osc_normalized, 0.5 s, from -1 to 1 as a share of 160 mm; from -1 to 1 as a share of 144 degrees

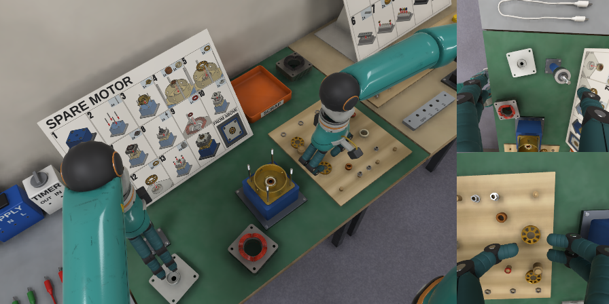R 465 -184 39, -1 0 -100, 24 97 0, 36, tips 0 -27 129, 12 26 131, -12 26 131. L 597 223 172, 0 0 -100, 97 -26 -1, 126, tips 0 75 146, 12 -74 147, -12 -74 146. Base. Camera 277 262 778, 44 -36 -82, -75 -65 -11

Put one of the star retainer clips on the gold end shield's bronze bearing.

[-0.003, -0.014, -0.088, 0.000, -0.004, 0.000, 0.43, 0.000, 0.000, 0.000, 0.000, 0.000, 0.000, 0.000, 0.000, 0.000, 0.000, 0.000, 0.000, 0.000, 0.000, 0.000, -1.00, 0.000, 0.000, 0.000, 0.000, 0.000, 0.000, 0.000, 0.000, 0.000, 0.000, 0.000, 0.000]
